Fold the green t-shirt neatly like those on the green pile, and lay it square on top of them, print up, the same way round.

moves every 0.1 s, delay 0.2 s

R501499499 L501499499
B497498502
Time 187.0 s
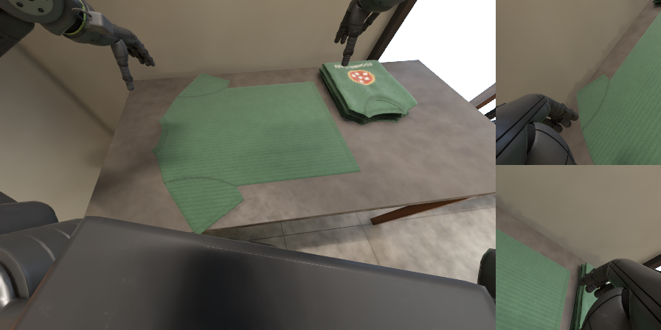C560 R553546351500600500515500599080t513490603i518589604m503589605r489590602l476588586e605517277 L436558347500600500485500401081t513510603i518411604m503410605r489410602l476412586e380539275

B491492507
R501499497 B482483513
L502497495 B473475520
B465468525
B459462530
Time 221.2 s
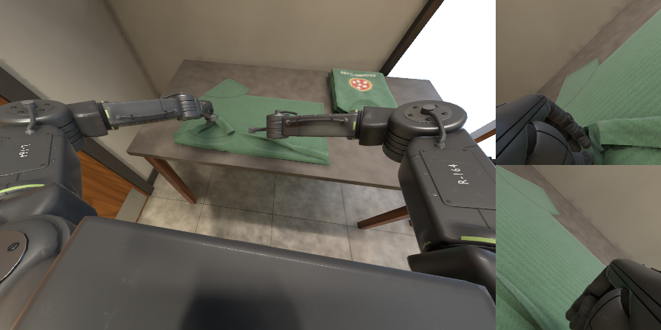C560 R522631365503599514516485598000t518537568i515539604m505537563r491533556l481533550e578559301 L460627379503599516486516402000t513466603i518455605m504451605r489451602l477449592e402561303

R495514498 L501516496
R501517499 L502520498500500500500
R502517499 L501521499
R501516498 L500520498
R501512498 L500514498
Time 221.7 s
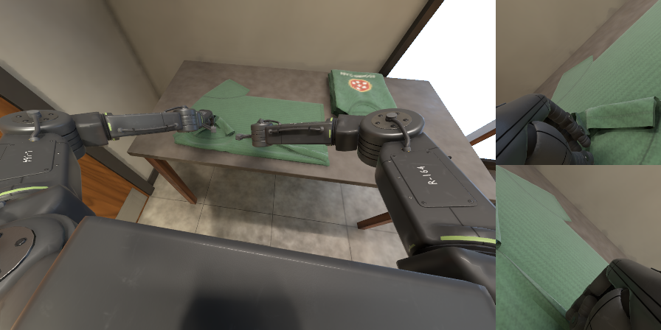C560 R513637364503599517515483597000t518537568i515539604m505537563r491533556l481533550e570565302 L460634375503598517485518403004t512469605i518452605m504452605r489452602l477450592e401565301

hold
hold
hold
hold
hold
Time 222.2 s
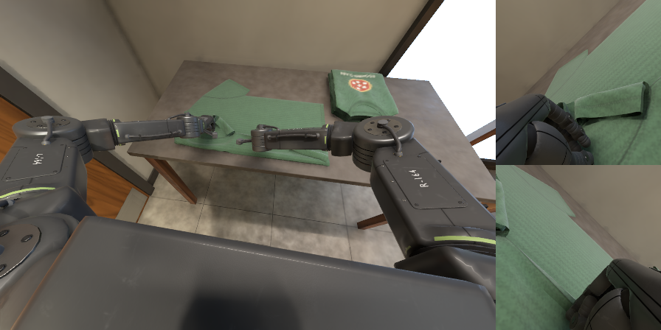C560 R513642364503599517515483597000t518537568i515539604m505537563r491533556l481533550e569568301 L460640375503598517485517403004t512469605i518452605m504452605r489452602l477450592e402568301

L501499499
R501499500
L502499499
R501499499
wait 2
R501499499
R506499499 L501499502501500500500
R515499500 L501499506502500500500
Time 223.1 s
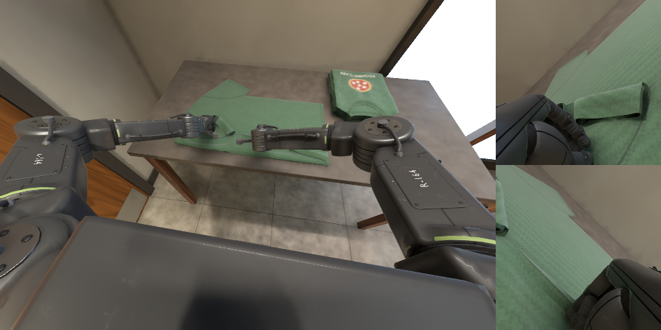C560 R513642364503599517515483597000t518537568i515539604m505537563r491533556l481533550e569568301 L460640375503598517485517403004t512469605i518452605m504452605r489452602l477450592e402568301

R523499501499500500500e515495498 L502500510
R527500501498500500500e518493497 L503500512503500500500
R528500500e518494497 L503500513503500499500
R528499500498500501500e519495495 L503499513503500499500
R528498499498500501500e519495495 L502499514503500500500
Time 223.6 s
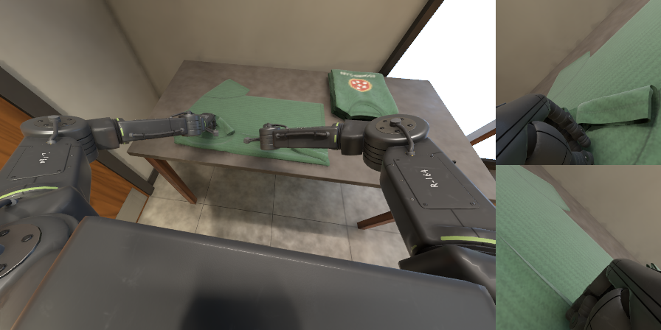C560 R521642365503599515515484598000t518537568i515539604m505537563r491533556l481533550e574567301 L461640379503598520485520403004t512469605i518452605m504452605r489452602l477450592e404569302

R528499497 L503499515503500500500
R528500496498501500500 L503500514503500500500
R529500495498501500500 L503499514503500499500
R528499495498500500500 L502499514504500499500e511502507
R528499495498500500500 L502499514
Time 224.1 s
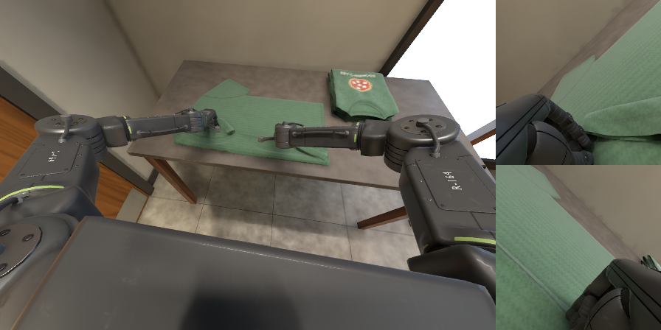C560 R533641364502599513515487598000t518537568i515539604m505537563r491533556l481533550e583564298 L461640386504597524485524404004t512469605i518452605m504452605r489452602l477450592e407570305

R527499495 L502499514504500500500
R528500495498500500500e517494492 L502500513503500500500
R528500494e517493491 L501500513503500500500
R528500494498500501500e516494491 L501500513503500500500
R523499495 L501500511
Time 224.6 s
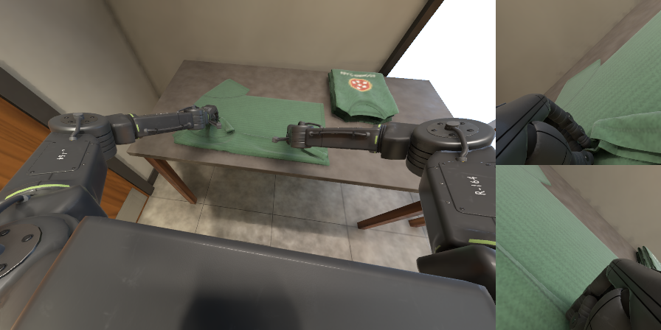C560 R545641362502599510515490598000t518537568i515539604m505537563r491533556l481533550e592562294 L462640393505596528485528405004t512469605i518452605m504452605r489452602l477450592e411571307

hold
hold
hold
L500499499
R500500499
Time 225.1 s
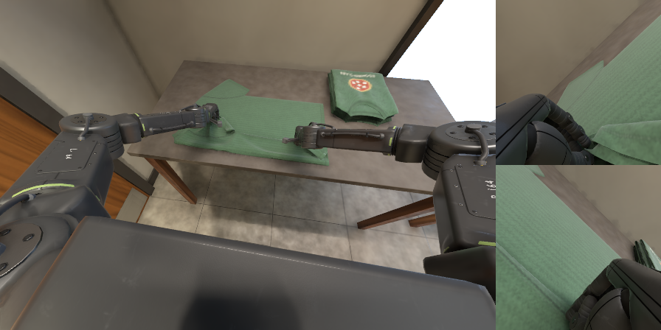C560 R552642361501600509515491598000t518537568i515539604m505537563r491533556l481533550e597561291 L462641396505595530485530406004t512469605i518452605m504453605r489452602l477450592e414573308

hold
hold
R500500499
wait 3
R508500498 L501499502501500500500
R517500496 L501499505
R524500495499500500500 L501499508502500499500
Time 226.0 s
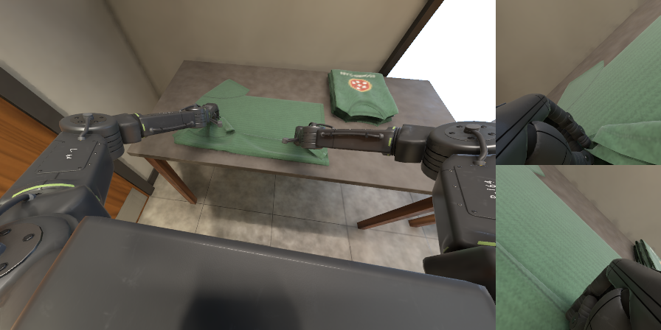C560 R552642361501600509515491598000t518537568i515539604m505537563r491533556l481533550e597561291 L462641396505595530485531406004t512469605i518452605m504453605r489452602l477450592e414573308

R526500495 L501498508
R525499496 L501499508502500500500
R525499496e511494492 L501499508502500500500
R525499496499500500500 L501499508
R525499496 L501499507502500500500
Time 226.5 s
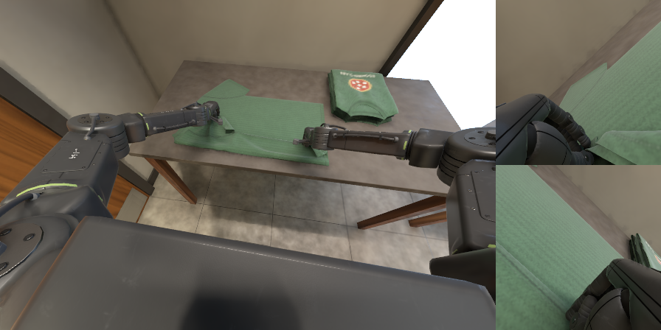C560 R562642360501600508515492599000t518537568i515539604m505537563r491533556l481533550e602561287 L463641400505594532485533407004t512469605i518452605m504453605r489452602l477450592e417574309

R525499496 L501499507
R524498497 L501499507502500500500
R524498496499500500500 L501499507t501500500
R524499496 L501499507
R524499495 L501499507502500499500
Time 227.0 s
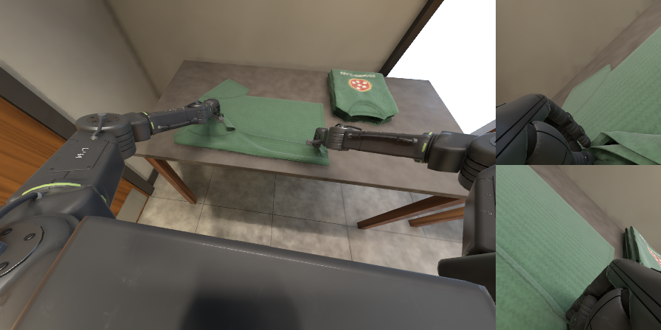C560 R573642359501600507515493599000t518537568i515539604m505537563r491533556l481533550e608558283 L463641404505594535485535407004t512469605i518452605m504453605r489452602l477450592e420575310

R525499495 L500499508
R524499496e506495494 L500500507
R523499497499500500500 L501500507502500500500
R516499498
hold
